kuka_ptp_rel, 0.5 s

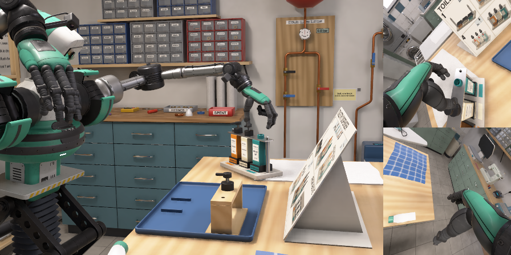R joints 118 83 -71 110 -103 103 -135, 427 -420 336, 0 0 -100, 91 -43 0, 96, tips 15 -12 123, 21 106 124, 4 106 125, -13 107 122, -28 104 102. L joints 131 71 -121 79 100 -57 0, 580 464 182, 0 0 -100, -100 9 0, 57, tips 17 -12 124, 24 -84 125, 6 -84 125, -10 -40 66, -22 -39 60. Torso joints 255. Camera 964 -1091 435, -38 91 -16, 93 38 -2

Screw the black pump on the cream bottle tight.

R: PTP_REL {A1 -0.04, A2 -0.11, A3 -0.05, A4 -0.10, A5 -0.06, A6 -0.03, A7 0.00}
L: PTP_REL {A1 4.43, A2 7.00, A3 0.39, A4 6.66, A5 -8.81, A6 -4.77, A7 9.44}
L: GRIP(45.1)
L: SET_thumb({thumb_x -2.1, thumb_y -14.4, thumb_z -0.5})
L: SET_index({index_x -1.1, index_y 5.8, index_z 0.0})
L: SET_middle({middle_x -0.1, middle_y 5.7, middle_z -1.0})
L: SET_ring({ring_x 0.0, ring_y 0.0, ring_z -2.2})
L: SET_little({little_x 0.8, little_y 0.0, little_z -2.0})
